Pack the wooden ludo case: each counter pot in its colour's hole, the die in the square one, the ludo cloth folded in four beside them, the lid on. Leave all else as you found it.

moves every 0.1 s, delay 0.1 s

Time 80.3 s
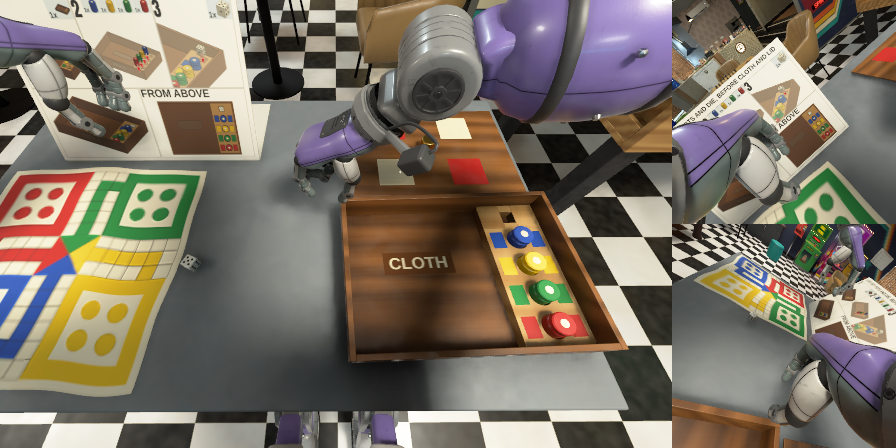C561 R493583304501600499403501524022t515522624i515573625m506544574r490540566e589516284 L418563325500600500482500402040t515480624i521426625m504426625r488425622e374527238 E500560

R444500490501504501500
R446500484501504501500
R449501480501505500500e450502513
R448500477501505500500e447502510
R448500476501504501500e446505506
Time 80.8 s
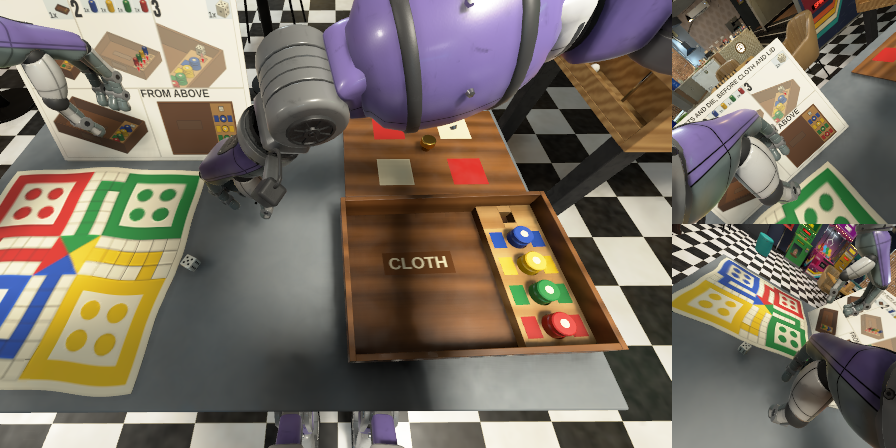C561 R461584295501600499406501533022t515522624i515573625m506544574r490540566e556515296 L418563325500600500482500402040t515480624i521426625m504426625r488425622e374527238 E500560

R449501477501504501500e446507502
R452508478500504501500e450519500
R460521481500505501500e459541498
R473529487500505500500e472552496
R487529494501503500500e487549495
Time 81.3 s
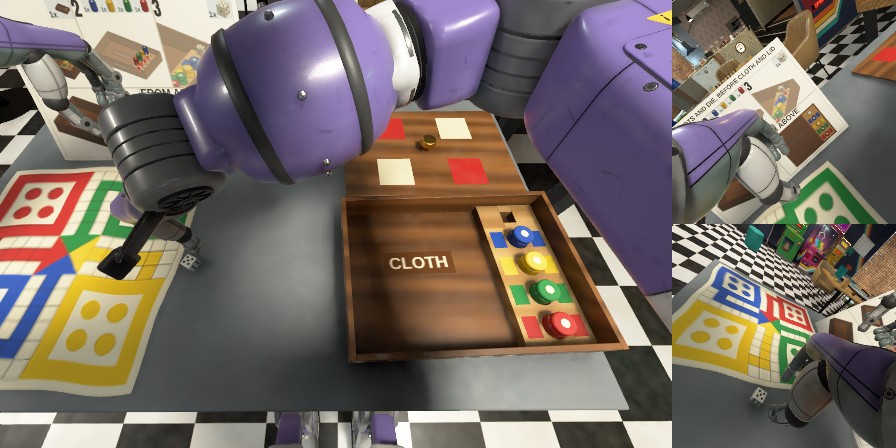C561 R440589286500600499408500540022t515522624i515573625m506544574r490540566e536524296 L418563325500600500482500402040t515480624i521426625m504426625r488425622e375527238 E500560

R497521499501502501500e500531497
R500511500e500516498
hold
hold
R501501500
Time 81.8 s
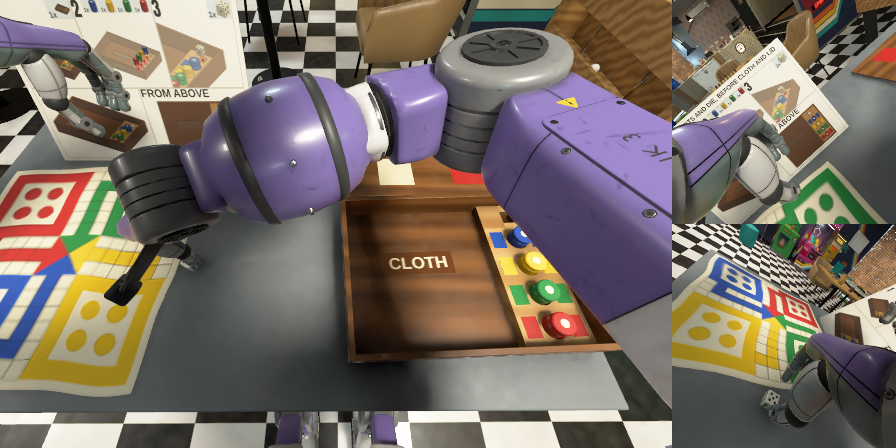C561 R438596285500600500409500542022t515522624i515573625m506544574r490540566e533538295 L418563325500600500482500402040t515480624i521426625m504426625r488425622e374527238 E500560

R501505500t500504500i500496500
R501511500e502517497
R501515500t500504500i500496500e503527495
R501516501t500504500i500496500e503529493
R501512500i500496500e502522494
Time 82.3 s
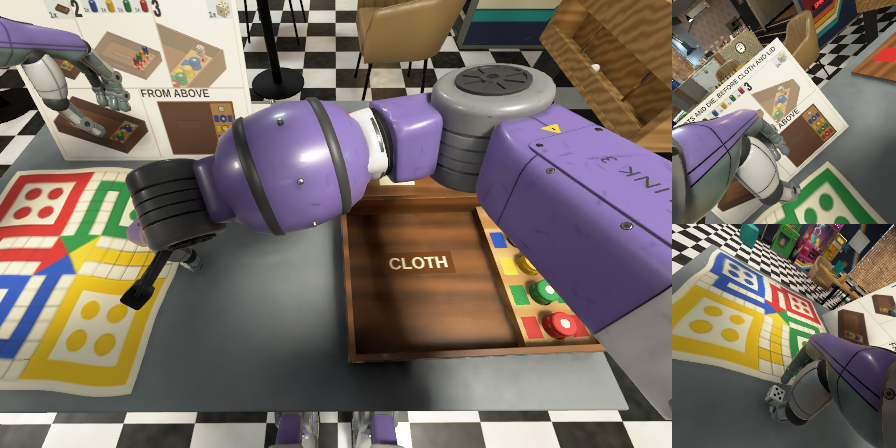C561 R438602285500600500409500542015t515526624i515568625m506544574r490540566e534547293 L418563325500600500482500402040t515480624i521426625m504426625r488425622e374527238 E500560

R500506500t500503500i500496500e501511497
R500502500t499503500i500495500
Rt499504500i500495500
Ri501495500
Rt501500500i500499500
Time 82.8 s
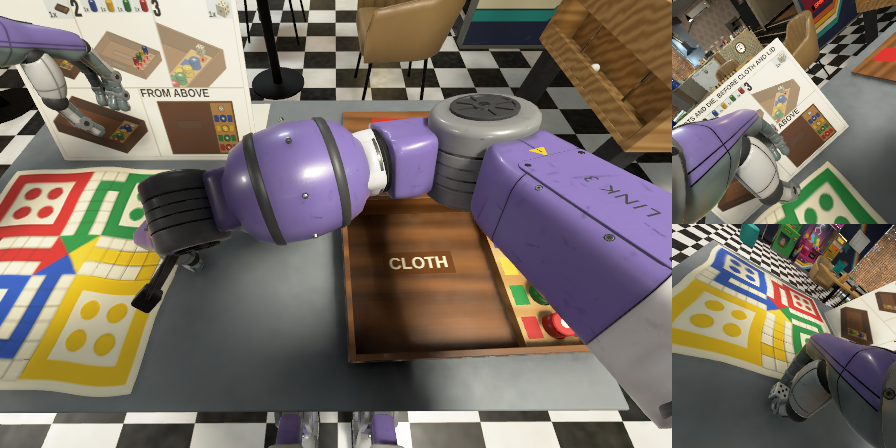C561 R438603285499600500409500542008t515530624i515563626m506544574r490540566e534550292 L418563325500600500482500402040t515480624i521426625m504426625r488425622e374527238 E500560

R500494500t501504498i501495498m500500499r500500499e501500500
R500484500t501508497i501492497m500500497r500500497e500502499
R501472500500499499500e501497501
R503461500500497499500m500500497r500500497e502485505
R515461503500495500500m500500497r500500497e514479508
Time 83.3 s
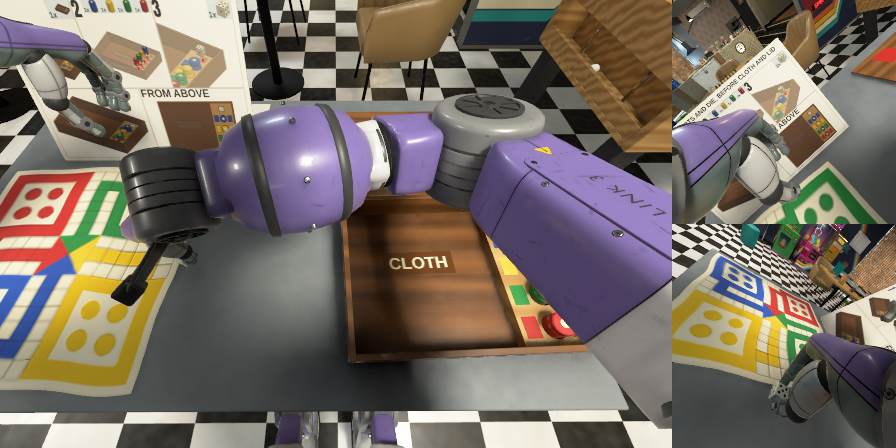C561 R439592285500600500408500540007t515531624i516561625m506544571r490540563e535548293 L418563325500600500482500402040t515480624i521426625m504426625r488425622e374527238 E500560

R533471505500494500500m500500497
R548483508500494500500m500500497r500500497
R554494508500495500500
R556499508499495500500m500500497r500501497
R556501508499495499500e560495491
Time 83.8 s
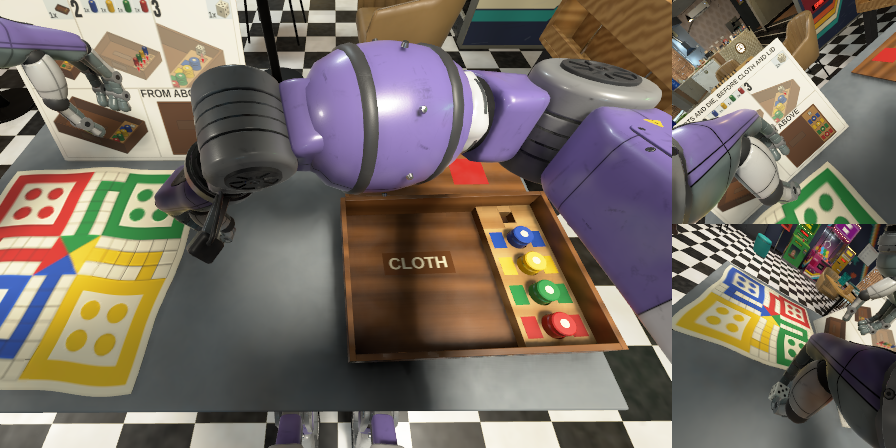C561 R459584288499600501405499532007t515531623i516561625m507544567r490540559e553544295 L418563325500600500482500402040t515480624i521426625m504426625r488425622e374527238 E500560

R557501508499495499500m500500497r500501498e561492486
R557501508500496499500e559492481
R558501509500496500500
R556501508499495500500m500501498r500501499
R556501508499495499500
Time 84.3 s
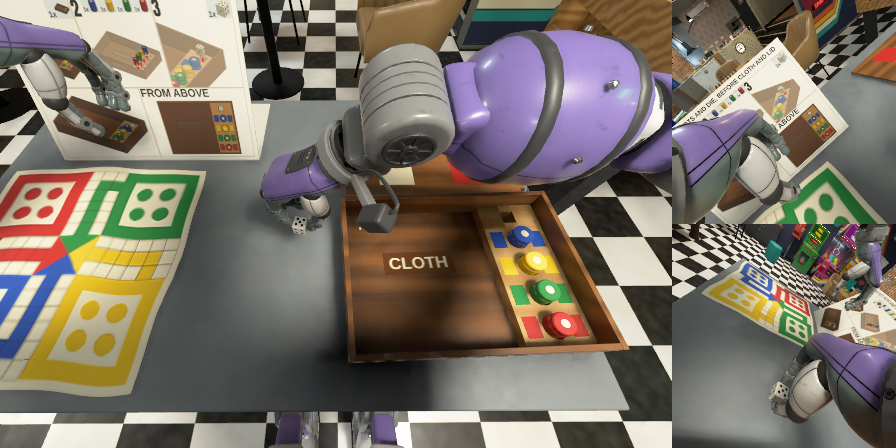C561 R489584292499600501403499524007t515531623i516561625m507544564r490541557e585541286 L418563325500600500482500402040t515480624i521426625m504426625r488425622e374527238 E500560

R556501509499495499500
R556501509500495499500
R556501509500495500500e537490460
R557501508499496500500e532489460
R557501508499496499500
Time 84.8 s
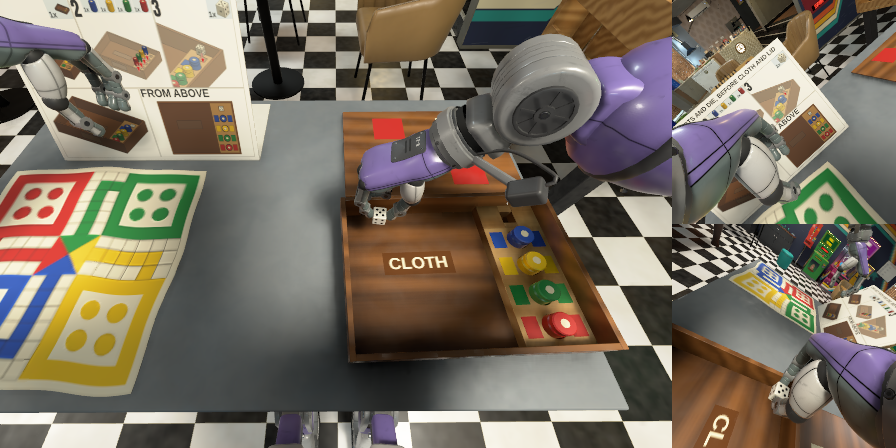C561 R522584297499600500401499515008t515531623i516561625m507545562r490542556e612536261 L418563325500600500482500402040t515480624i521426625m504426625r488425622e374527238 E500560

R555501509500495499500
R556501509500495499500
R556500508500495499500
R557501508500495500500
R557501509500495500500
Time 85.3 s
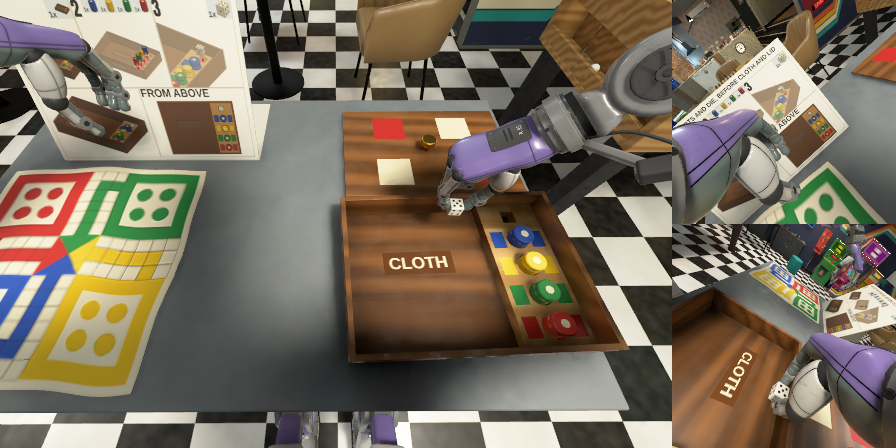C561 R552584301499600501400499506008t515531623i516561625m507545562r490542556e621533244 L418563325500600500482500402040t515480624i521426625m504426625r488425622e374527238 E500560

R555501508499495499500
R551505508500495499500
R543514507500495499500
R530520505500496499500e500500500
R514522502
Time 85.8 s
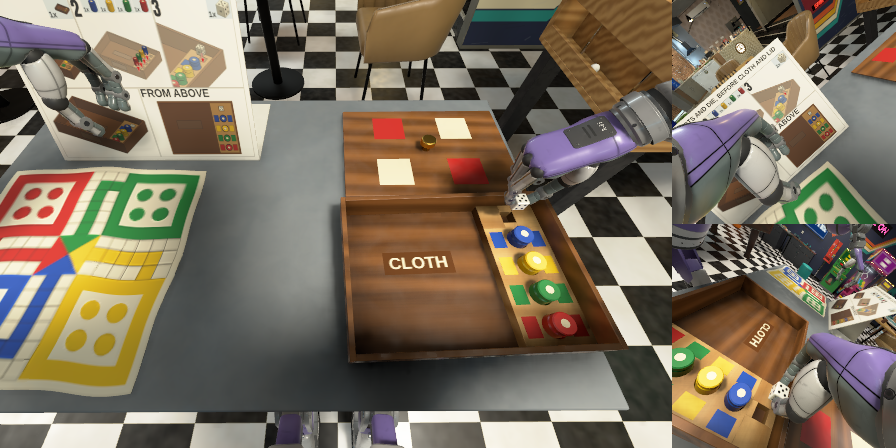C561 R576589304499600500400499498008t515531623i516561625m507545562r490542556e622532239 L418563325500600500482500402040t515480624i521426625m504426625r488425622e374527238 E500560

R503517501500499499500
R499509500
hold
hold
hold
R501504500500500502500
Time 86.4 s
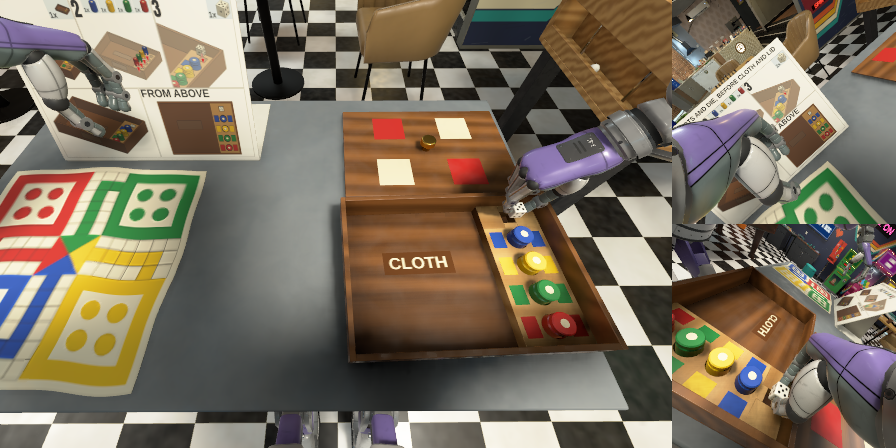C561 R577594304500600500400500497008t515531623i516561625m507545562r490542556e622533240 L418563325500600500482500402040t515480624i521426625m504426625r488425622e374527238 E500560

R502507500500501505500
R501508500
R500507500
R499507500
R500507500
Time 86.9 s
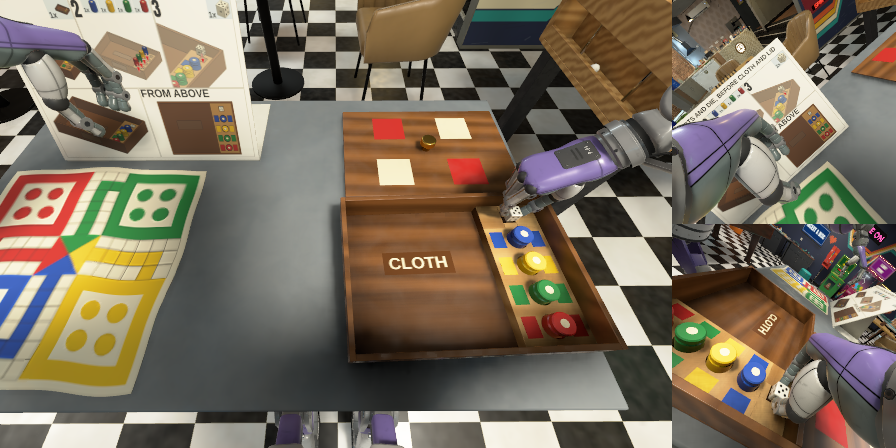C561 R577597304495600500400495498008t515531623i516561625m507545562r490542556e622534240 L418563325500600500482500402040t515480624i521426625m504426625r488425622e374527238 E500560

R500505500
hold
hold
R500501500t500503499i500496499
R500500500t501500500i500500501
Rt500499500i500501500
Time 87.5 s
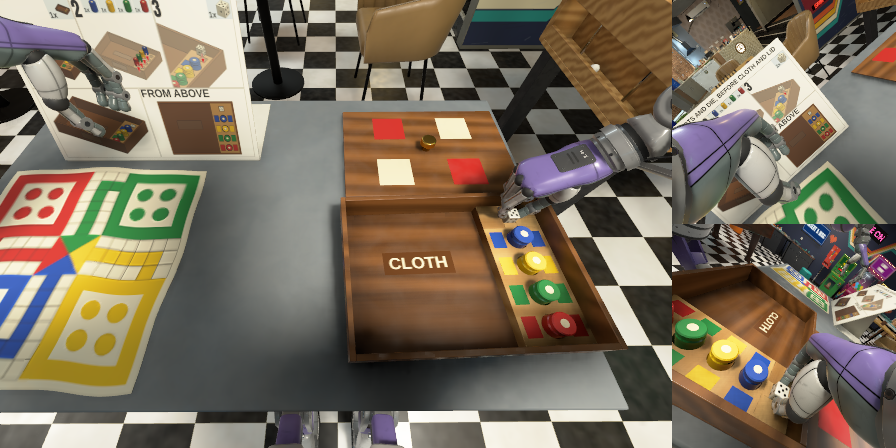C561 R577599304496600500400496498008t515531623i515562625m507545562r490542556e622535240 L418563325500600500482500402040t515480624i521426625m504426625r488425622e374527238 E500560

Rt500498500i500501499
Rt500497500i500502499
R500499500t500497500i500503500
R500491500t500489501i500509501m500499504r500499504
R500481500t500487501i500512500m500499506r500499505
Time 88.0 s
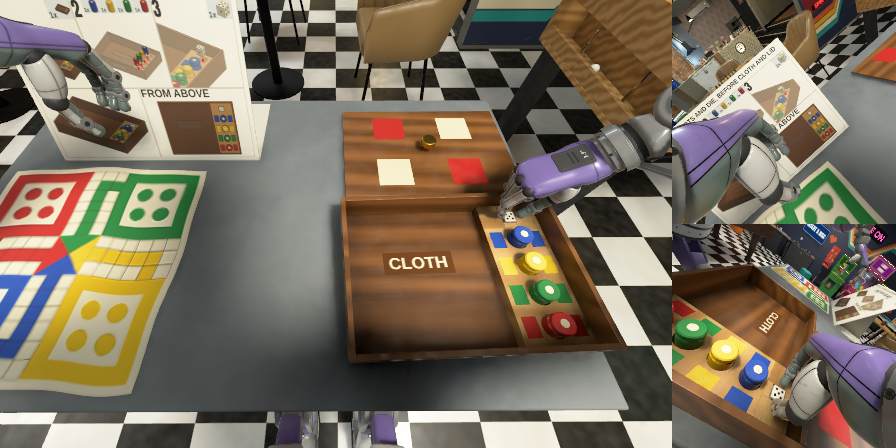C561 R577599304496600500400496498012t515528623i515565625m507545562r490542556e622534240 L418563325500600500482500402040t515480624i521426625m504426625r488425622e374527238 E500560

R500472500t500491501m500500507r500499505
R500468500i500505500m500500506r500499506
R500471500m500500505
R500478500m499499504
R500487500r500500501
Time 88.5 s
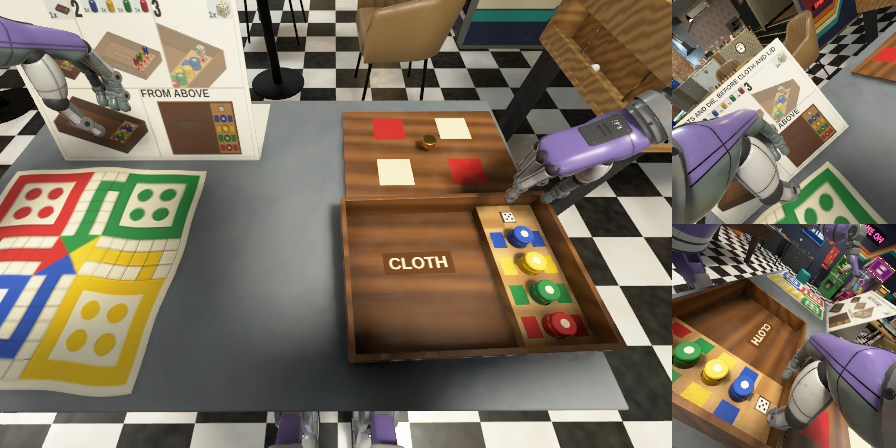C561 R577584304496600500400496498029t515516624i515577625m507544572r490540565e623531238 L418563325500600500482500402040t515480624i521426625m504426625r488425622e374527238 E500560

Rm500500501r500500501
hold
hold
B499501500
R500500500 B497504500
B495508500
